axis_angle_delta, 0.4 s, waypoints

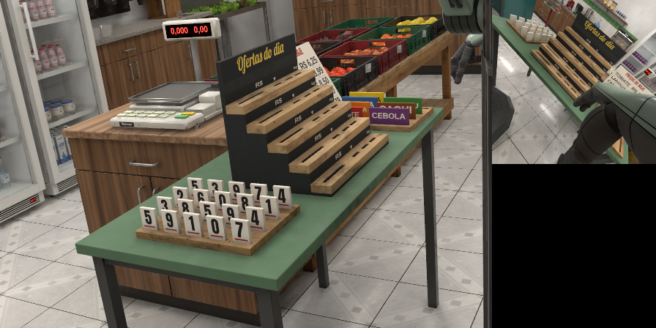R -90 -497 981, 0 0 -100, 100 0 0, 115, tips 19 -13 147, 30 125 149, 8 126 150, -13 48 82. Base. Camera 19 1319 1391, 30 -90 -32, -95 -27 -13

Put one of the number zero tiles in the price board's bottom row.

position: 1.1 0.2 0.1; rotation: 0.03 0.01 -1.00 0.5; gripper: 10.7; thumb: 0.0 0.7 0.1; index: 0.0 -0.9 0.1; middle: 0.0 -0.7 0.0; ring: 0.0 0.0 -0.2
